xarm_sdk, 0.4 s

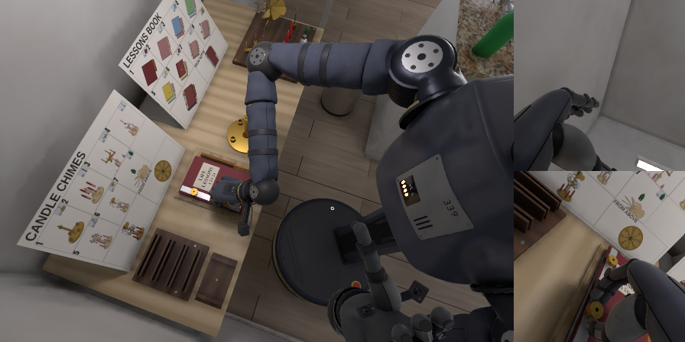R 464 -166 53, 0 -1 -100, 87 -50 0, 25, tips 12 26 123, 24 66 124, 6 66 124, -10 42 56, -22 41 51. L 319 83 620, 16 -70 70, -3 -71 -70, 96, tips 15 12 123, 21 -106 124, 4 -106 125, -13 -107 122, -28 -104 102. Camera 462 65 898, -12 -35 -93, -98 20 6
right.set_servo_cartesian([464.5, -165.8, 52.8, 179.7, 0.3, 60.0])
right.set_gripper_position(221)
right.move_thumb(12.4, 25.7, 123.4)
right.move_index(23.6, 65.6, 124.4)
right.move_middle(5.6, 65.7, 124.2)
right.move_ring(-10.4, 42.1, 56.3)
right.move_little(-21.8, 41.4, 50.8)
left.set_servo_cartesian([318.9, 82.6, 619.9, -45.1, -8.0, -174.7])
left.set_gripper_position(850)
left.move_thumb(15.1, 12.0, 123.1)
left.move_index(21.1, -105.6, 124.2)
left.move_middle(4.0, -106.2, 125.3)
left.move_ring(-12.6, -106.9, 121.5)
left.move_little(-28.1, -104.4, 102.2)

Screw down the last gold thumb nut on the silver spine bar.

right.set_servo_cartesian([463.7, -165.4, 51.7, 180.1, -0.2, 111.8])
right.set_gripper_position(268)
right.move_thumb(14.4, 23.7, 124.3)
right.move_index(23.6, 68.6, 125.4)
right.move_middle(6.6, 68.7, 125.2)
right.move_ring(-10.3, 40.0, 64.0)
right.move_little(-22.0, 40.0, 56.0)
left.set_servo_cartesian([318.8, 82.2, 619.8, -45.1, -8.0, -174.7])
